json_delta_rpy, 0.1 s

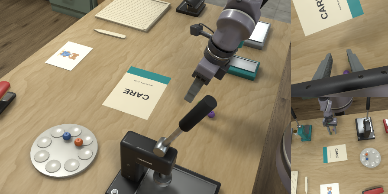R 338 267 67, 19 18 -96, 66 -75 -1, 40. Camera -227 631 655, 68 -26 -68, -33 -94 4

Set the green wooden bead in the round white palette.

{"arm": {"position": {"x": 1.1, "y": -9.8, "z": -3.5}, "rotation": {"roll": 0.3, "pitch": 0.4, "yaw": -1.3}}}
